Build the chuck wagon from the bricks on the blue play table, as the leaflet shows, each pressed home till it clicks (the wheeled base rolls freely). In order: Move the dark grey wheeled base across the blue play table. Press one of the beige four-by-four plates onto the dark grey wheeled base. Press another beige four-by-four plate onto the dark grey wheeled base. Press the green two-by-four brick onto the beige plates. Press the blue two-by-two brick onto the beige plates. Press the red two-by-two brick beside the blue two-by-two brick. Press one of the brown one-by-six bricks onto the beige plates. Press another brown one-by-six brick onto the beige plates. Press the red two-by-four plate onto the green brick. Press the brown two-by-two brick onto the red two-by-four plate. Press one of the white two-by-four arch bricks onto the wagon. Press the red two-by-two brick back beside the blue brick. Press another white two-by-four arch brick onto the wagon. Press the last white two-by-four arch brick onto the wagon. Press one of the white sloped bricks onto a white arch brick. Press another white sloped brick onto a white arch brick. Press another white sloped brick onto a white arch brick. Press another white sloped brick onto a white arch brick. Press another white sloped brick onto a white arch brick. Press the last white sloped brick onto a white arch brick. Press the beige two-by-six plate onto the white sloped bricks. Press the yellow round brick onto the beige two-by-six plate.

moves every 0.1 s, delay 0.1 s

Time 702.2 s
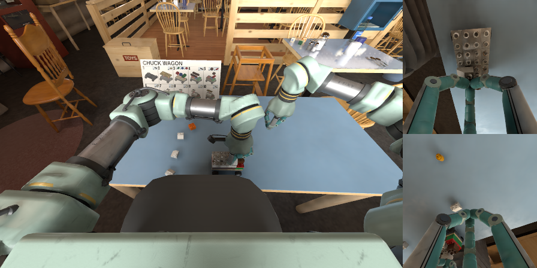C552 R574611348500600500552500415000t500494646i505503646m495503646e620554296 L532618314509600499459505591003t500509632i508495632m491495633e457565325 E500552

hold
hold
hold
hold
L499500499
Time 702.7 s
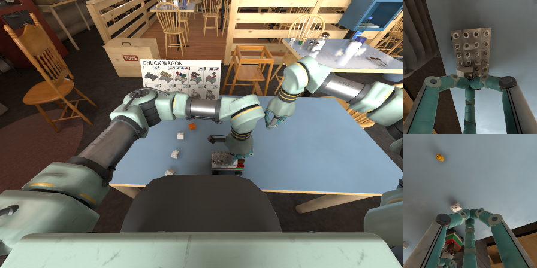C552 R574611348500600500552500415000t500494646i505503646m495503646e620554296 L532618314509600499459504591003t500509632i508495632m491495633e457565325 E500552

hold
L499501499
Li493506493m508504494
hold
